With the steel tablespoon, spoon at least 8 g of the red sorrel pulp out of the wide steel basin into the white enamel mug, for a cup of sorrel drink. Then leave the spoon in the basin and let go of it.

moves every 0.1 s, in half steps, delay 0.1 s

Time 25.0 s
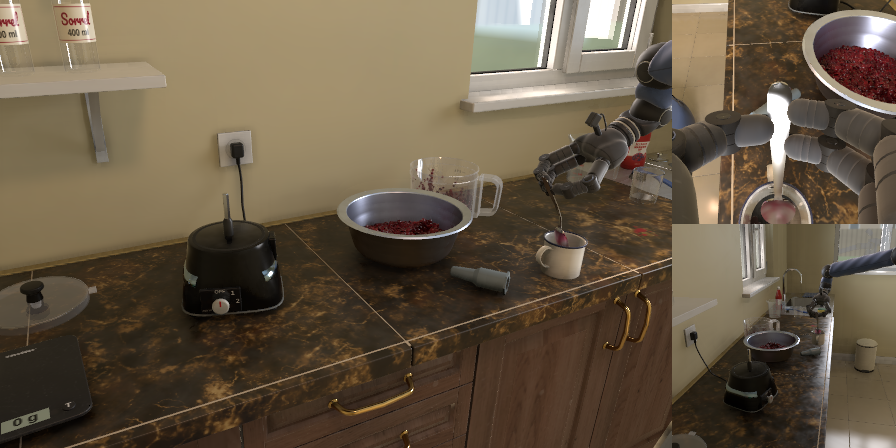C524 R610595504421556476472502596008t500481658i515512660m485511660e680506411

hold
hold
hold
R496498495
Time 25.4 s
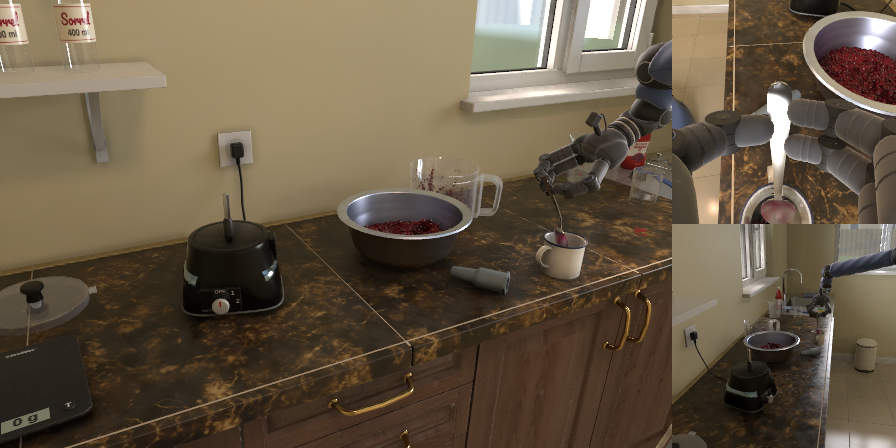C524 R610595504420555476472502596008t500481658i515512660m485511660e680506412

R494500494
hold
hold
hold
R497476493
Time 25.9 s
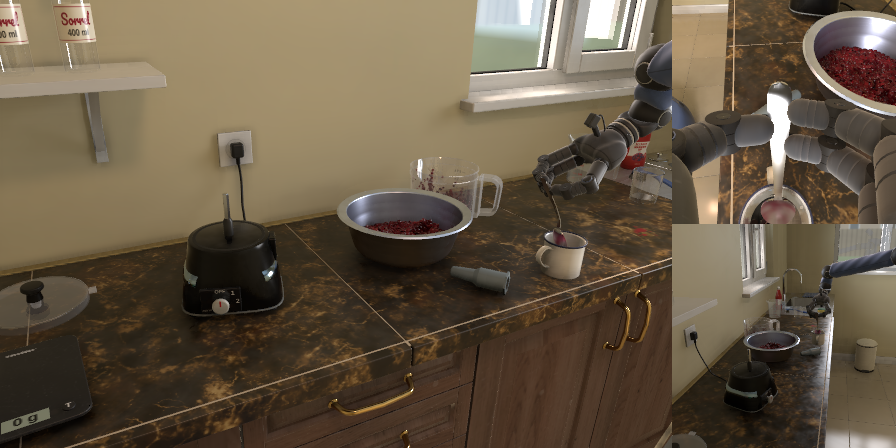C524 R609595504421556476472502596008t500481658i515512660m485511660e680506412

R495452492501500498500
R490430494503500495500e497460501
R481426493504498493500e493454503
R459440493510498492500e500472500
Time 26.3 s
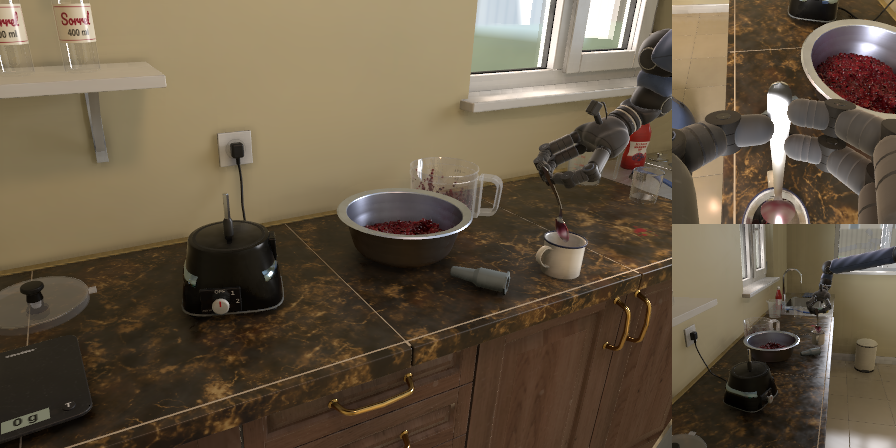C524 R609587504421557476472502596008t500481658i515512660m485511660e682502410

R436466498518498490500
R412488502525498490500
R395502503531500489500
R387506503532500487500
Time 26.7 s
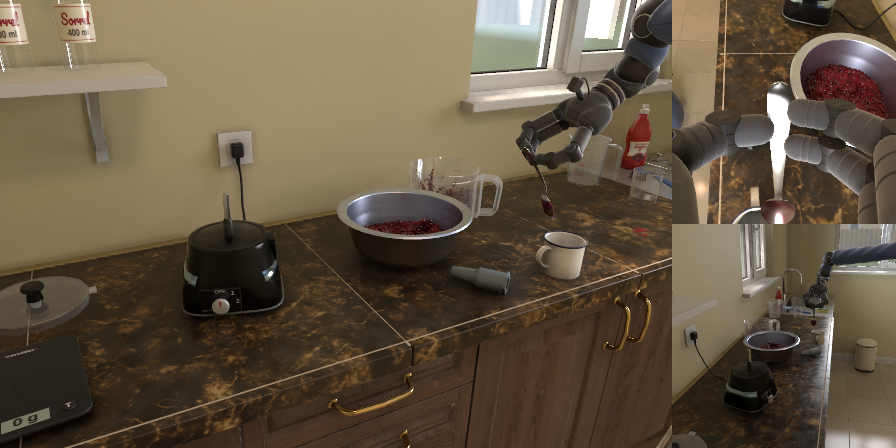C524 R596579504426565482470492595008t500481658i515512660m485511660e686499407

R388506501533500488500e490504505
R386506502533500488500
R388508501533500488500
R387510503533500488500m500499500
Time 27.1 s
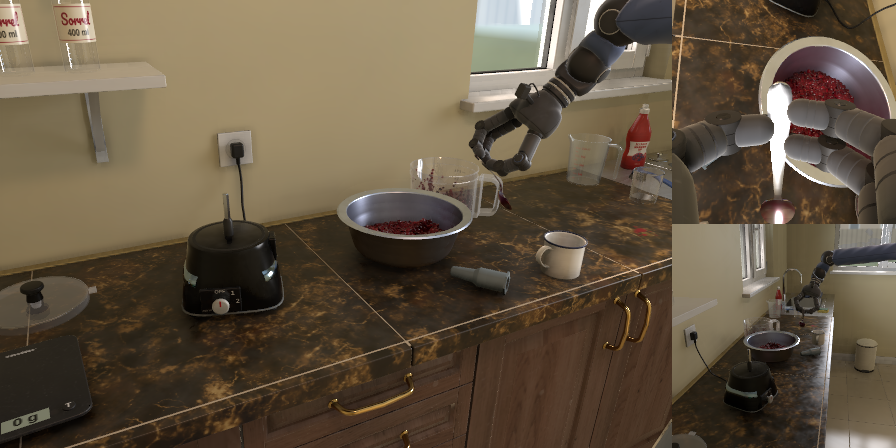C524 R573582506433574497468474591008t500481658i515512660m485511660e684499408

R394514504530498486500e455500531
R400522506524496484500e433496539
R408534511518494483500t500504498i500496498m500498499e420496545
R422548515507490481500
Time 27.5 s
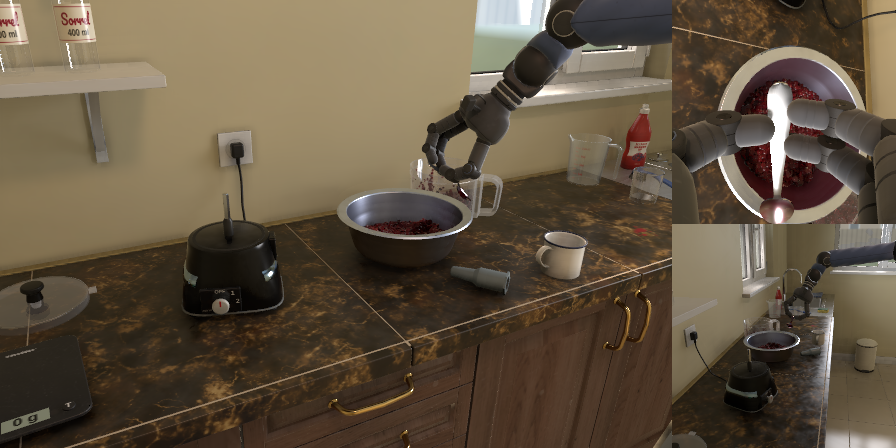C524 R551586508441580511462460583008t500481658i515512660m485511660e674499415

R435556518499486478500
R447562521493486477500e367520551
R457564520489486476500e362532548
R465564518487486475500e349526542
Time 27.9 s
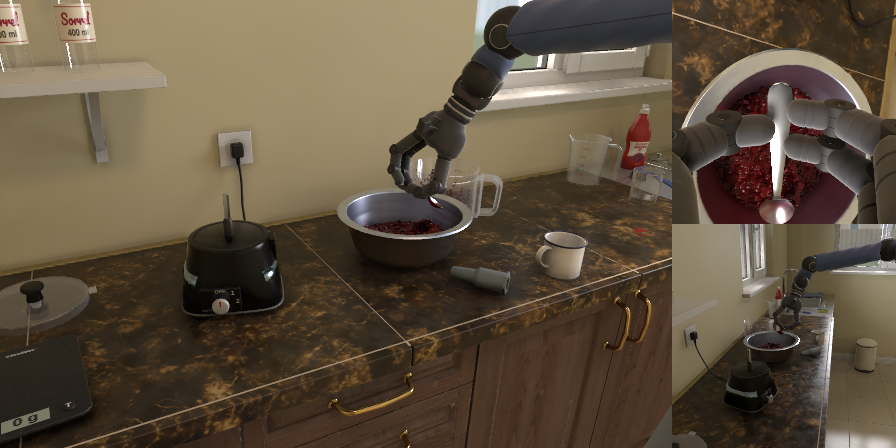C524 R537598512452587506448466579007t500482658i515511660m485511660e651499425

R468560513488486474500
R472564506491488473500
R477562502495490474500
R485558498498490473500
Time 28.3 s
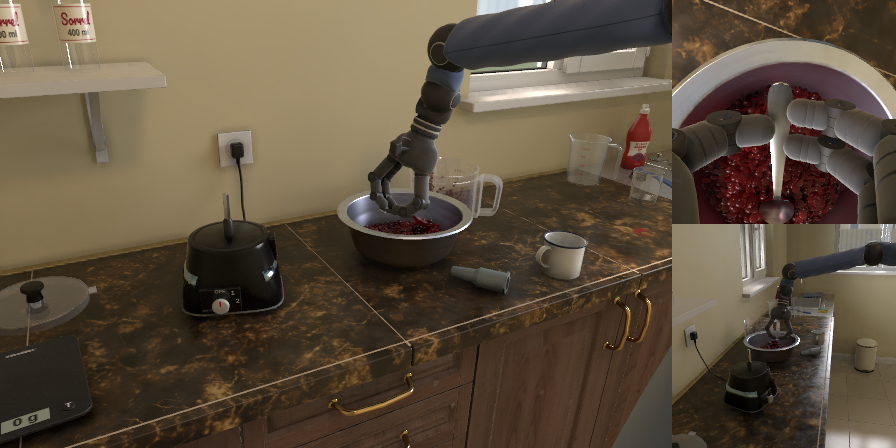C524 R531613516468594493436483575007t500482658i515511660m485511660e622503432

R491556492501492472500
R495550490503494473500
R497542489502494478500
R499528490502496485500
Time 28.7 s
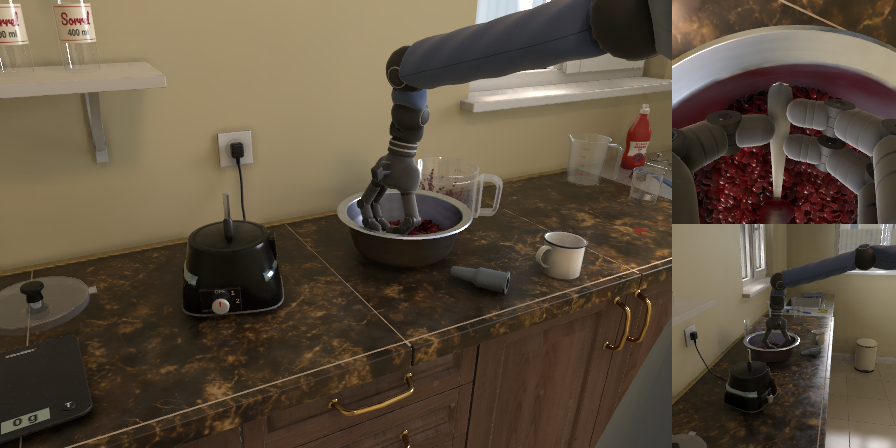C524 R529625515486599491430496571007t500482658i515511660m485511660e600507433

R500512493
R500504493i500496498m500498500
hold
hold
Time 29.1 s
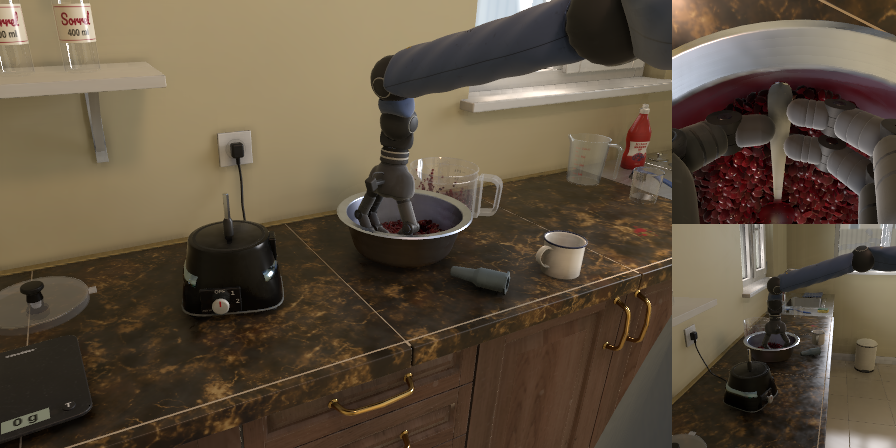C524 R529629515492599492428500570008t500482658i515511660m485511660e594508433

R498500492
hold
hold
hold
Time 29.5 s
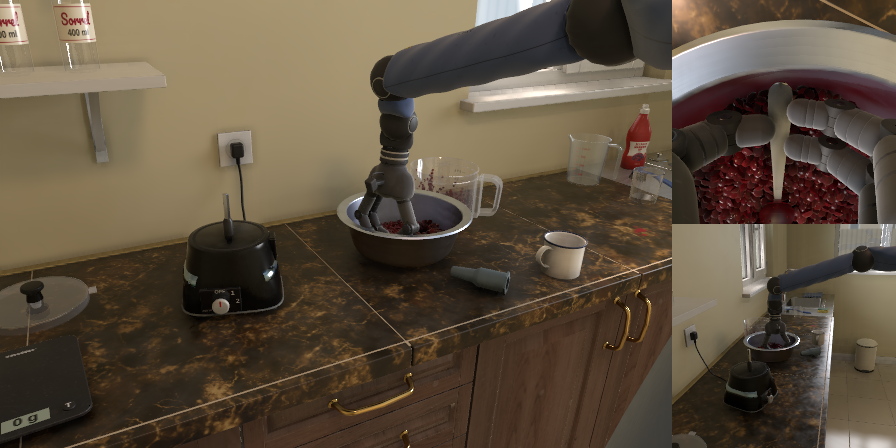C524 R529629515493599492428500570008t500482658i515511660m485511660e594508433

hold
Rt500502499i500498499m500499500
Rt500499500i500501500m500501500
Rt500498500i500502500m500502500
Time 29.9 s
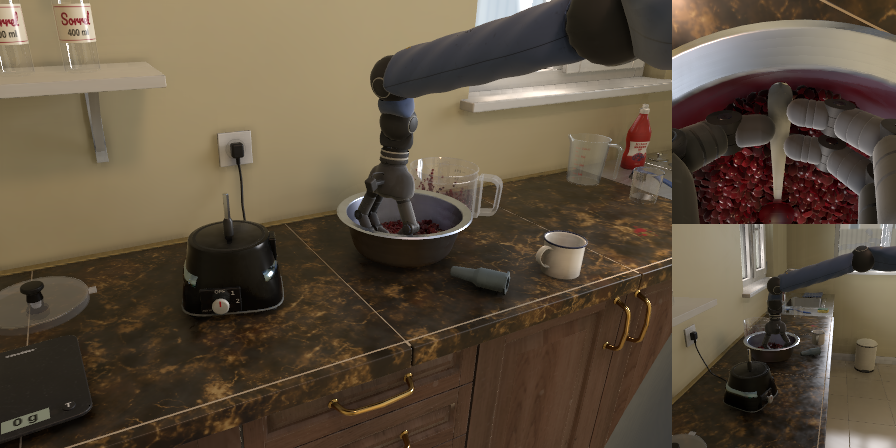C524 R529629515493599492428500570008t500482658i515512660m485511660e594508433

Rt500497500i500503500m500503500
Rt500495500i500504500m500504500
R500498496500500500500t500491500i500511500m500511500
Rt500489502i500511500m500512500
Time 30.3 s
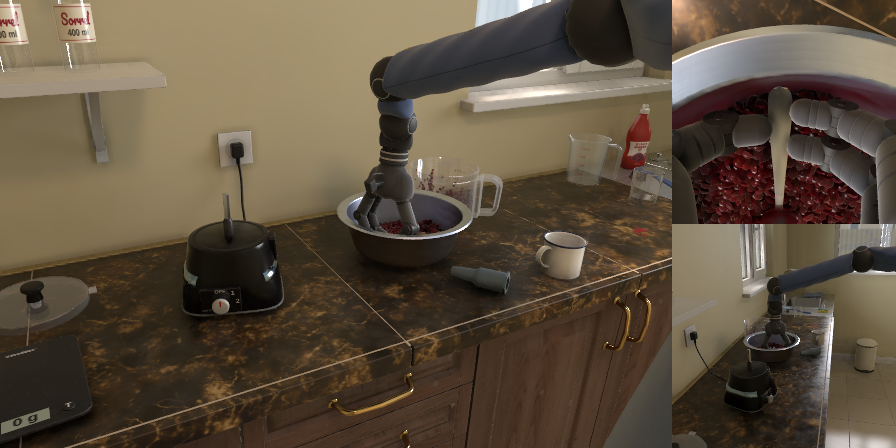C524 R528629515492599492428500570013t500479658i515514660m485514660e594508433

Rt500490502i500509500
hold
Rt500496501
Rt500498500
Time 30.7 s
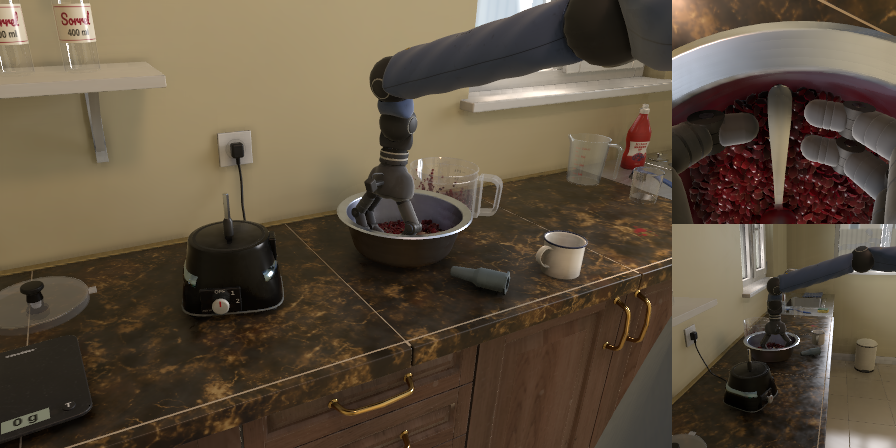C524 R529629515493599491428501569035t500468660i515525660m485525660e593508433

Rt500500499
hold
Rt500501499
R500484496504500500500
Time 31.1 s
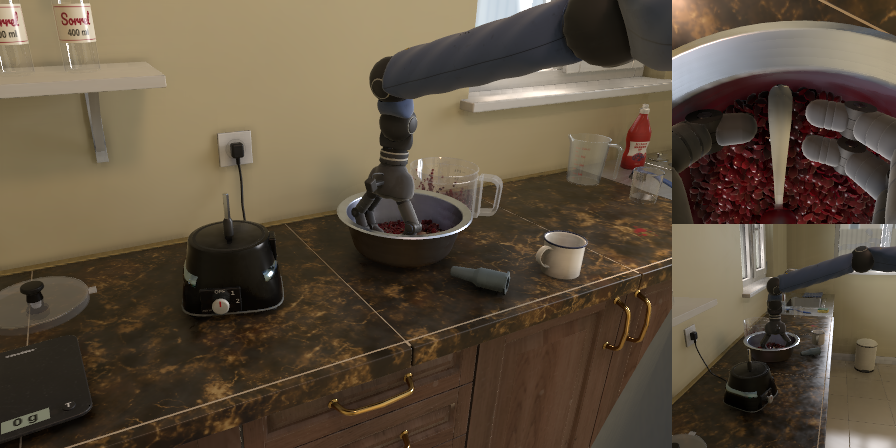C524 R529629515493599491428501569036t500468659i515526660m485526660e593508433

R502466497508500503500t500501500e524478503
R507442500512502503500t500502500
R511422505516502505500t500504500
R516420505520502505500t500504500
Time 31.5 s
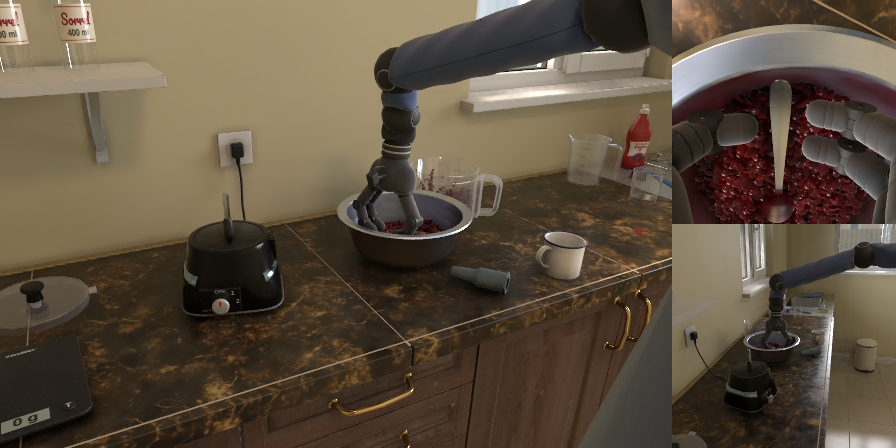C524 R529623515492600496428497569035t500469658i515526660m485526660e601503433

R517428503525502506500
R516444501529502506500
R518454497532502506500
R518462494535502505500e588482484
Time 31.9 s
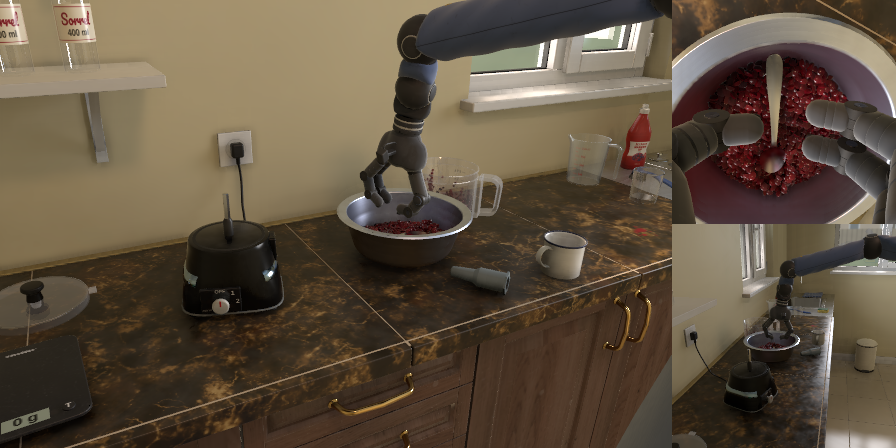C524 R533609517488598514429481568031t500473658i515526660m485526660e621494432

R518462494536502506500
R519464493538502507500
R520466494538502507500
R519466496536502506500
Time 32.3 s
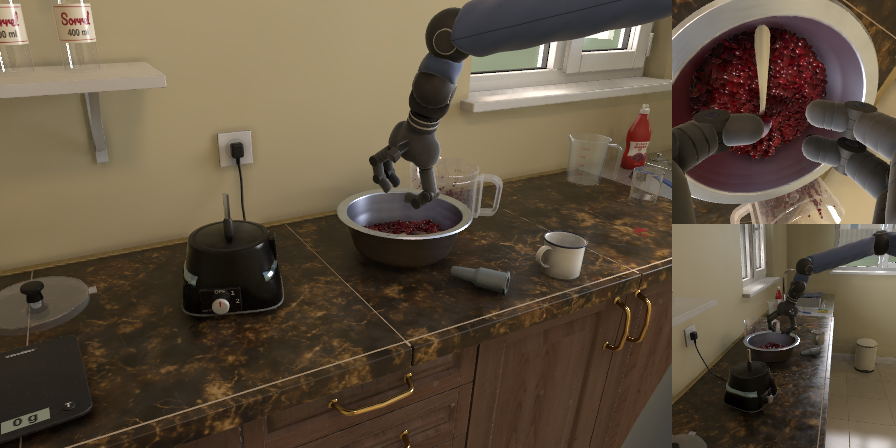C524 R537602517484591539431461562031t500473658i515526660m485526660e639490428

R519466496536502506500e561508481
R519468496538502507500e559506480
R520468494538500507500
R519470493533500504500
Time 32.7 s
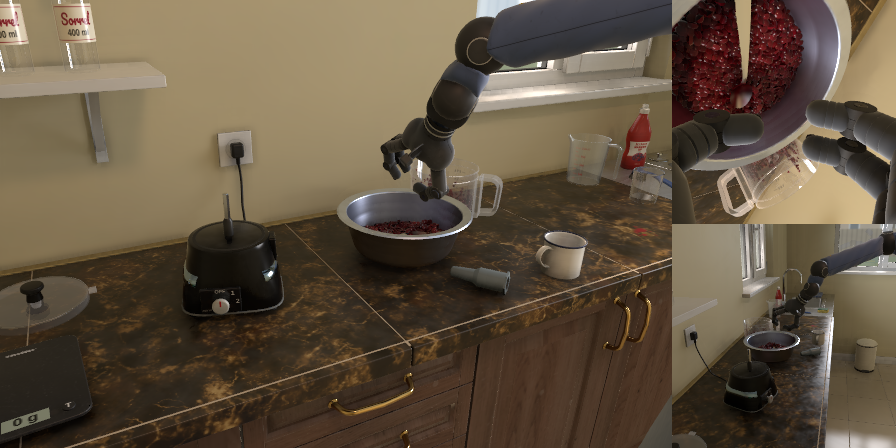C524 R541595518481576562434443550031t500473658i515526660m485526660e653490424

R515476495526502504500
R507484497517502503500
R504494498
R499498497504500500500
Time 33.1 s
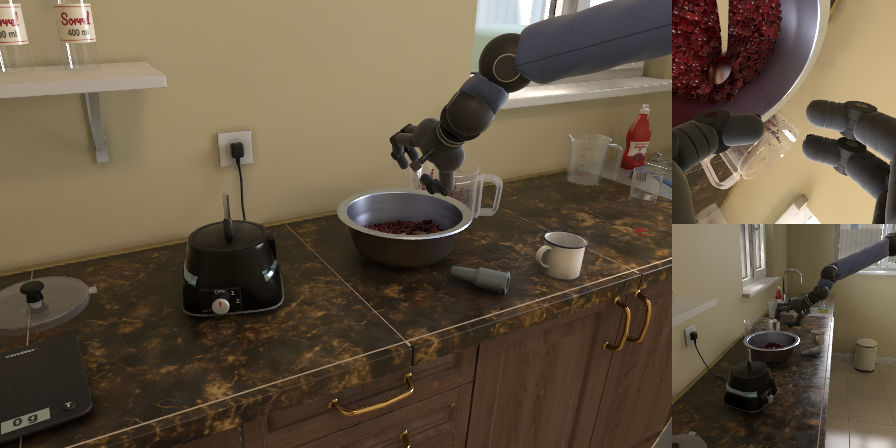C524 R544590518480563575437433539031t500473658i515526660m485526660e661492421

hold
hold
hold
hold
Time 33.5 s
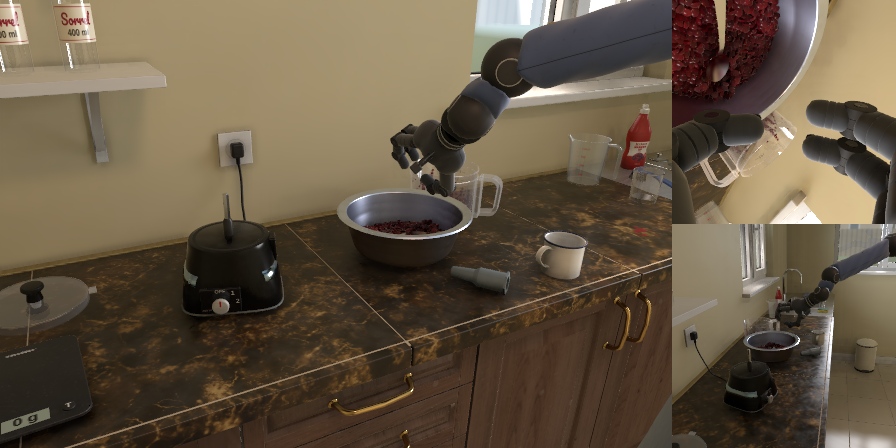C524 R545590518480561576437432538031t500473658i515526660m485526660e662493421

R499496497
R498494499
hold
hold
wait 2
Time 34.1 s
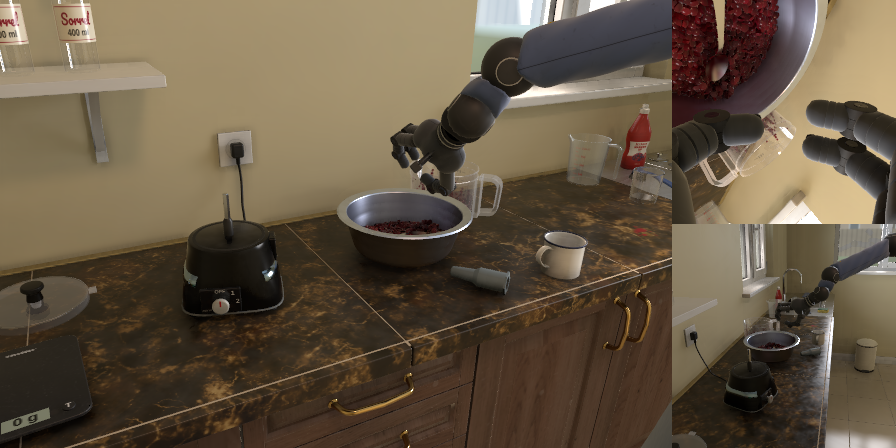C524 R545590518480561576437432537031t500473658i515526660m485526660e662493421

hold
hold
hold
hold
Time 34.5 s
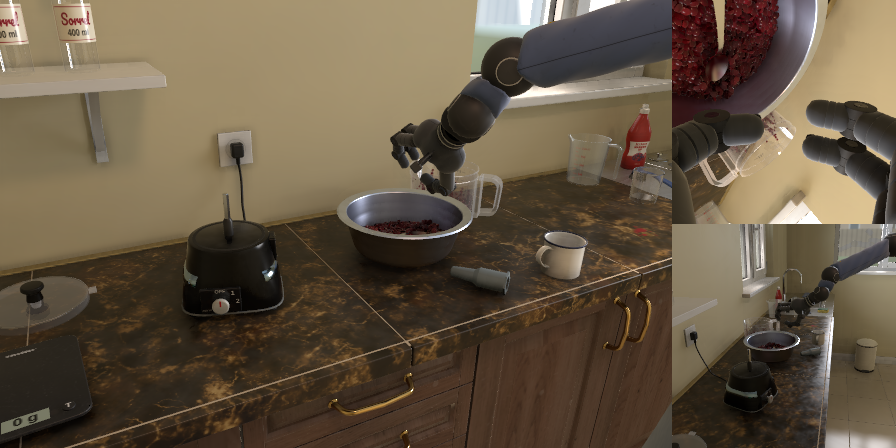C524 R545590518480561576437432537031t500473658i515526660m485526660e662493421

hold
hold
hold
hold
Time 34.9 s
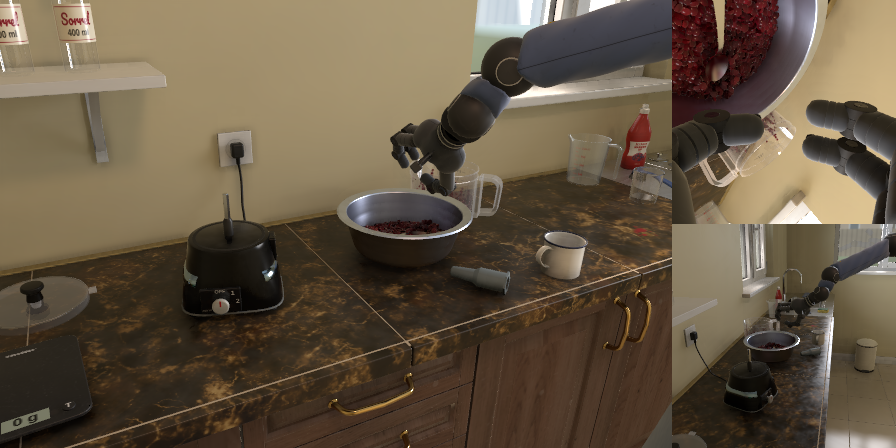C524 R545590518480561576437432537031t500473658i515526660m485526660e662493421

done
